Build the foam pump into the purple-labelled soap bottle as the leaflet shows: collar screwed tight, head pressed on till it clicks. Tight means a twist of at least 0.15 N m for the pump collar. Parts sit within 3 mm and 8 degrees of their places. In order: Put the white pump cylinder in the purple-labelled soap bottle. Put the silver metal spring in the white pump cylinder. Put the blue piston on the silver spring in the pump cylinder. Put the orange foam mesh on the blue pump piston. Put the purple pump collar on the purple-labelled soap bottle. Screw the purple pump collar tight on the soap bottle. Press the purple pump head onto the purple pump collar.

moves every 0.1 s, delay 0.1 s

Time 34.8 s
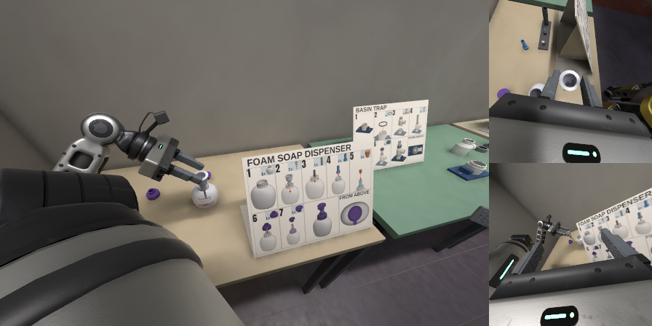C539 R559537268435507576571541558110e585594188 L468575324577563510513500401040e403581263 E543540

L486504497
L494503502499498500500
hold
L500501502
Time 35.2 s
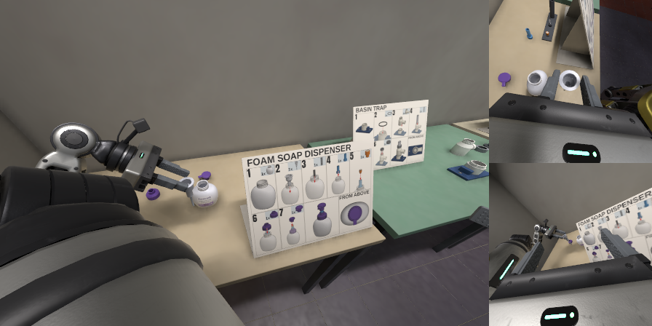C539 R559537268435507576571541557110e585594188 L461577321575564515520499402040e405582254 E543540

L500500501
hold
hold
L500500509
L501500518501500500500
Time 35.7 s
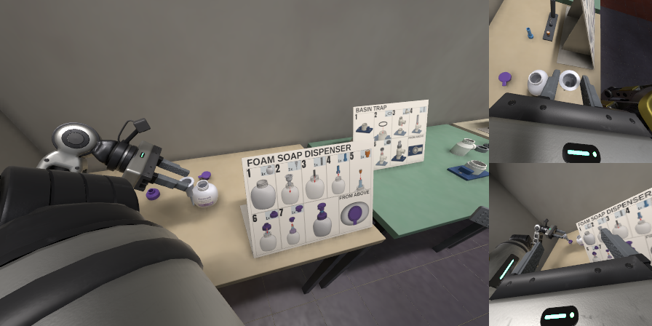C539 R559537268435507576571541557110e585594188 L461577321575564515520499402040e405582255 E543540

L502501523
L502501525
L501500526
L501500526
